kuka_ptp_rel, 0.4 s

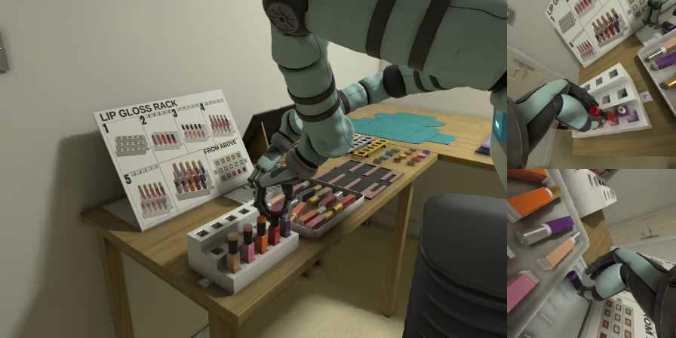R joints 61 58 -72 83 98 -33 -41, 587 -222 43, 35 -11 -93, 30 95 0, 25, tips 12 21 105, 18 59 106, 3 58 106. L joints 116 24 -122 110 75 -70 154, 457 19 101, 0 0 -100, -99 -14 0, 14, tips 12 -23 105, 18 -52 105, 3 -47 105. Torso joints 251. Base. Camera 224 652 466, 37 -85 -37, -92 -40 0

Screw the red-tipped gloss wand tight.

R: PTP_REL {A1 1.05, A2 1.64, A3 0.16, A4 2.07, A5 -0.36, A6 -0.57, A7 1.72}
R: GRIP(25.3)
L: PTP_REL {A1 -0.78, A2 11.65, A3 -1.85, A4 4.38, A5 -26.84, A6 26.27, A7 -33.37}
L: GRIP(0.0)
L: SET_thumb({thumb_x 1.2, thumb_y -16.4, thumb_z -5.9})
L: SET_index({index_x -1.0, index_y 13.2, index_z -4.4})
L: SET_middle({middle_x 0.9, middle_y 4.4, middle_z -3.1})
SET_torso({t1 -9.5})
